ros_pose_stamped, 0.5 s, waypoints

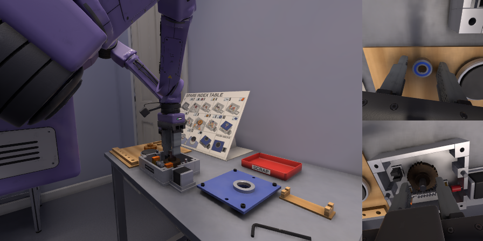R 417 -13 75, -1 0 -100, -2 -100 0, 43. L 510 124 22, 0 0 -100, -98 21 0, 48. Base. Camera 86 -498 253, 61 78 -14, 79 -62 -2
right_pose: {position: {x: 0.4172, y: -0.0135, z: 0.0753}, orientation: {x: -1.000, y: 0.010, z: 0.003, w: 0.000}}
right_gripper: {position: 0.0430}
left_pose: {position: {x: 0.5098, y: 0.1236, z: 0.0219}, orientation: {x: -0.629, y: 0.778, z: 0.001, w: 0.002}}
left_gripper: {position: 0.0483}
base: {forward: 0.0000, left: 0.0000, turn_left: 0.000}

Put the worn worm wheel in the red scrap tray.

right_pose: {position: {x: 0.4169, y: -0.0138, z: 0.0484}, orientation: {x: -1.000, y: 0.010, z: 0.000, w: 0.001}}
left_pose: {position: {x: 0.5102, y: 0.1238, z: 0.0216}, orientation: {x: -0.629, y: 0.777, z: 0.001, w: 0.001}}
